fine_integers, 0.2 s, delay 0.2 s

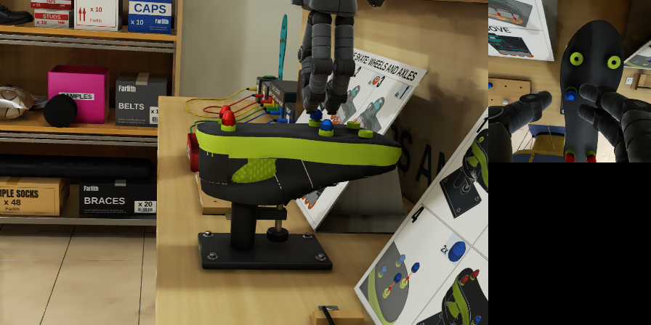R 698 -108 228, 0 0 -100, 3 -100 0, 36, tips 0 -35 177, 15 22 178, -15 23 178. Base. Camera 473 -968 359, 14 96 -26, 99 -13 7
69775,-10833,22759,31401,468,-51,3556,0,-3545,17695,1517,2238,17831,-1517,2283,17833,0,0,0

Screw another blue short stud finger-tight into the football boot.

69686,-10757,22166,30853,6057,-66,2141,0,-2432,17596,1517,1691,17732,-1517,1636,17733,1,1,-2
